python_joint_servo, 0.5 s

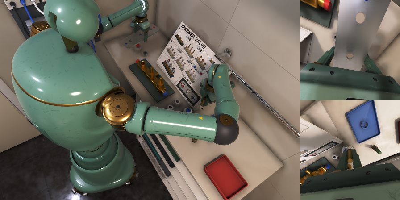R joints 110 60 -113 100 -114 92 -141, 484 -350 954, 0 0 -100, -47 -88 0, 15. L joints 66 18 -34 59 89 -134 -112, 615 251 908, 0 1 -100, 0 100 1, 84. Torso joints 318. Base. Camera -110 -510 1762, 42 36 -84, 71 -70 6
right.servo_j([1.923, 1.056, -1.968, 1.753, -1.986, 1.612, -2.465])
right.gripper.move(0.015)
left.servo_j([1.157, 0.311, -0.598, 1.032, 1.552, -2.340, -1.957])
left.gripper.move(0.084)
torso.move(0.318)
base.move(0.000, 0.000, 0.000)

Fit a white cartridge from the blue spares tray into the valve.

right.servo_j([1.913, 0.883, -1.909, 1.883, -1.990, 1.638, -2.217])
right.gripper.move(0.001)
left.servo_j([1.151, 0.308, -0.599, 1.019, 1.533, -2.318, -1.977])
left.gripper.move(0.073)
torso.move(0.323)
